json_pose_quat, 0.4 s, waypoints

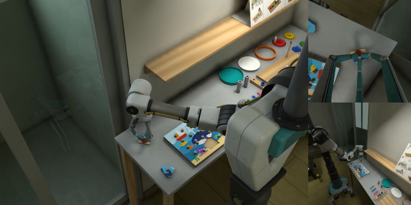R 557 -20 22, 0 0 -100, 99 -12 0, 9, tips 0 -11 200, 9 5 200, -10 5 200. Base. Camera -224 515 1262, 54 -41 -73, -64 -77 -4
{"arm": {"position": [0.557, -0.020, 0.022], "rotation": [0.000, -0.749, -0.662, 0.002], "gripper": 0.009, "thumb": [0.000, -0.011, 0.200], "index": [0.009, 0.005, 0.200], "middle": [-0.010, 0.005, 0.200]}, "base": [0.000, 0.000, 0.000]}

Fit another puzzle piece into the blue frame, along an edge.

{"arm": {"position": [0.553, -0.024, 0.055], "gripper": 0.000, "thumb": [0.000, -0.001, 0.195], "index": [-0.005, -0.003, 0.194], "middle": [0.005, -0.003, 0.194]}}
